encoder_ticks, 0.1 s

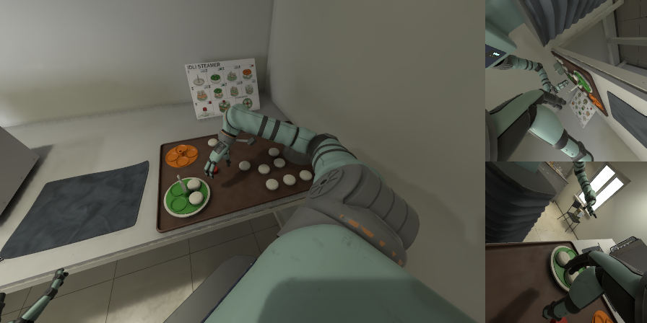R joints 26 61 -21 105 127 -96 -28, 389 -264 1087, 1 1 -100, 1 100 1, 68, tips 13 -1 105, 18 79 105, 3 79 105. L joints -8 74 -16 127 -37 27 0, 369 223 1140, 90 -38 -21, 39 92 0, 81, tips 13 10 103, 18 -89 104, 3 -90 105. Torso joints 417. Base. Head -44 47. Camera 52 -55 1550, 49 -47 -73, -69 -72 0
2344,2739,1808,3240,3499,950,1729,68,13,-1,105,18,79,105,3,79,105,1956,2896,1870,3489,1631,2350,2048,81,13,10,103,18,-89,104,3,-90,105,417,0,0,2048,1550,2580

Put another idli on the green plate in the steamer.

2287,2772,1854,3193,3520,949,1669,68,13,-1,105,18,79,105,3,79,105,1957,2895,1868,3489,1631,2349,2048,81,13,10,103,18,-89,104,3,-89,105,418,0,0,2048,1551,2580
